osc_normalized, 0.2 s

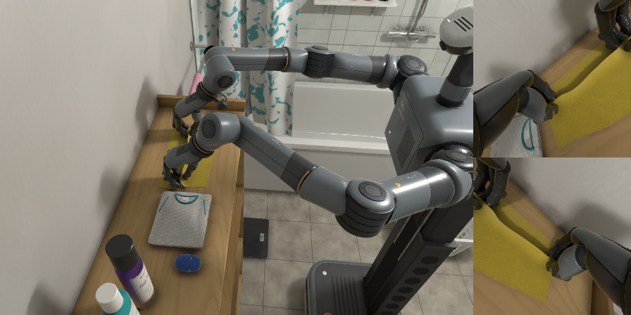R 760 9 16, 1 0 -100, 98 19 1, 0, tips 18 43 121, 25 59 124, 6 59 124, -13 56 121. L 742 190 16, 1 1 -100, -100 -1 -1, 0, tips 18 -43 121, 25 -58 124, 6 -60 124, -13 -56 121. Camera 534 798 724, 7 -70 -71, -100 -10 0

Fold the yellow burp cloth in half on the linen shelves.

[0.000, 0.000, 0.020, 0.000, 0.000, 0.000, 0.99, 0.000, 0.000, 0.000, 0.000, -0.008, -0.004, 0.000, 0.000, 0.000, 0.001, -0.006, 0.000, -0.003, 0.000, 0.014, 0.000, 0.000, 0.000, 1.00, 0.000, 0.000, 0.000, 0.000, 0.000, 0.000, 0.000, 0.008, -0.004, 0.001, 0.009, 0.000]
